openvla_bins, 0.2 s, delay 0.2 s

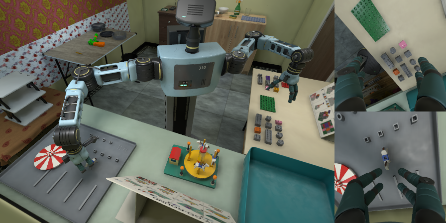R -372 232 776, -11 66 74, 75 54 -38, 32, tips 19 -24 131, 19 24 131, -19 24 131, -19 -24 131. L 636 -103 983, -1 73 68, 54 58 -61, 112, tips 19 66 131, 19 -66 131, -19 -66 131, -19 66 131. Base. Camera 1575, 1 -73 -69

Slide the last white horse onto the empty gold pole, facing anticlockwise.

127 128 128 128 127 123 73 128 128 128 128 128 128 128 128 128 128 128 128 128 128 128 128 128 128 255 128 128 128 128 128 128 128 128 128 128 128 128 128 128 128
